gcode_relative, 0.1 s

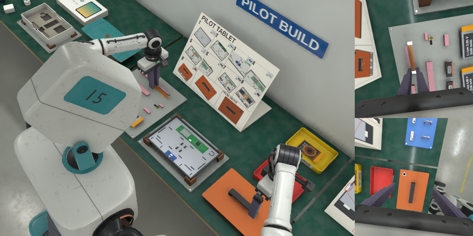R 502 -301 165, 0 0 -100, -99 -12 0, 128. L 563 413 12, 0 -1 -100, -99 -11 0, 15. Base. Camera -70 -549 1313, 37 47 -80, 80 -60 3

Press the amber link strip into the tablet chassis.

T2 G91 G1 X0.0 Y0.0 Z0.0 A0.0 B0.0 C0.0 S9.0
